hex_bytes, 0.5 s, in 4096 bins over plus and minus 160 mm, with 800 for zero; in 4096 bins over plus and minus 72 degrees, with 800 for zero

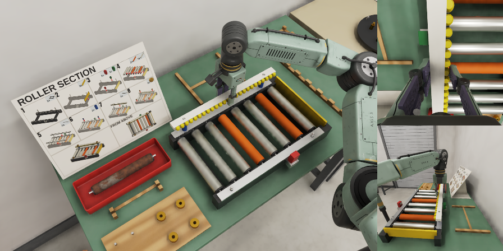R 111 832 657, 0 100 0, 55 0 -83, 34. Base. Camera 1815, -1 84 55, 100 2 0

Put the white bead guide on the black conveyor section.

7FD7FE8A7800800800D4D800800800
